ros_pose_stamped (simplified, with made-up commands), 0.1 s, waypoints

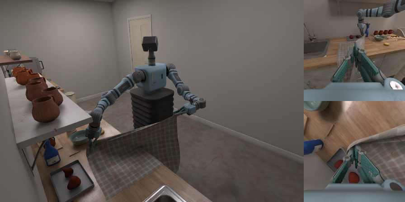R 198 -698 1029, -27 -16 -95, 67 68 -31, 2. L 452 -174 1149, -25 -96 -13, -97 26 0, 2. Camera 1102 -954 1678, -70 60 -39, 67 74 -4
right_pose: {position: {x: 0.1979, y: -0.6980, z: 1.0288}, orientation: {x: -0.382, y: -0.910, z: 0.128, w: 0.097}}
right_gripper: {position: 0.0016}
left_pose: {position: {x: 0.4515, y: -0.1739, z: 1.1489}, orientation: {x: 0.458, y: -0.596, z: 0.402, w: 0.523}}
left_gripper: {position: 0.0017}

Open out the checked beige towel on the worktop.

right_pose: {position: {x: 0.1874, y: -0.6915, z: 1.0288}, orientation: {x: -0.409, y: -0.908, z: 0.060, w: 0.076}}
right_gripper: {position: 0.0000}
left_pose: {position: {x: 0.4332, y: -0.1645, z: 1.1289}, orientation: {x: 0.466, y: -0.594, z: 0.404, w: 0.516}}
left_gripper: {position: 0.0002}
